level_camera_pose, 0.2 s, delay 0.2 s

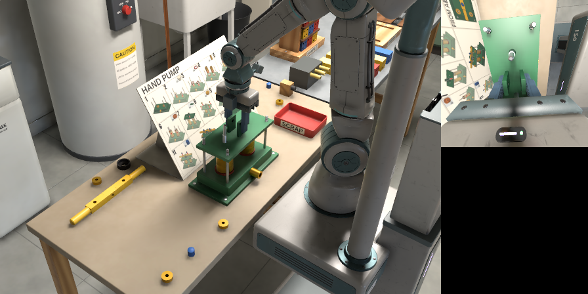R 45 795 1123, 0 100 0, 81 0 -59, 41. Base. Camera 965, 0 61 79, 100 0 0
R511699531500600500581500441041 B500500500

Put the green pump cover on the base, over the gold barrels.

R511699531500600501581500441054
